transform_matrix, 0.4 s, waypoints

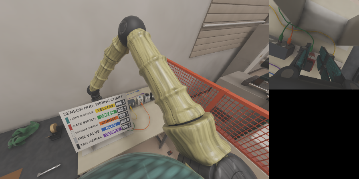R 677 29 1010, -16 -1 -99, -10 100 0, 30. Base. Camera 126 -35 1675, 69 -32 -65, -42 -91 0
matrix: -0.982 -0.096 -0.160 0.677 -0.095 0.995 -0.014 0.029 0.161 0.001 -0.987 1.010; gripper: 0.030
base: 0.000 0.000 0.000

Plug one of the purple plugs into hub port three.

matrix: -0.845 -0.516 -0.138 0.729 -0.509 0.857 -0.087 0.057 0.163 -0.003 -0.987 1.053; gripper: 0.033
